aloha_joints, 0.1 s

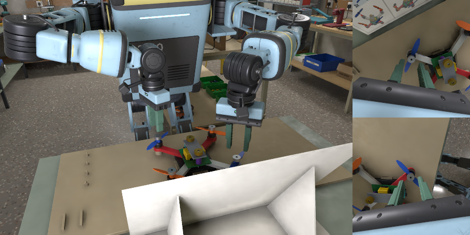R joints 114 30 -106 122 -96 76 165, 367 -96 113, 0 0 -100, -96 -30 1, 33. L joints 104 19 -91 78 84 -85 -158, 550 86 114, 0 0 -100, -61 -79 0, 33. Torso joints 454. Base. Camera 1126 -220 525, -87 21 -45, 26 96 -4
[1.811, 0.338, -1.591, 1.369, 1.472, -1.489, -2.758, 0.30, 1.985, 0.525, -1.856, 2.130, -1.667, 1.331, 2.881, 0.30, 0.454, 0.000, 0.000, 0.000]

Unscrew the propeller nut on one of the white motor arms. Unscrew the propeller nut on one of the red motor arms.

[1.783, 0.328, -1.600, 1.350, 1.450, -1.465, -2.764, 0.30, 1.954, 0.521, -1.876, 2.115, -1.712, 1.305, 2.829, 0.30, 0.454, 0.000, 0.000, 0.000]
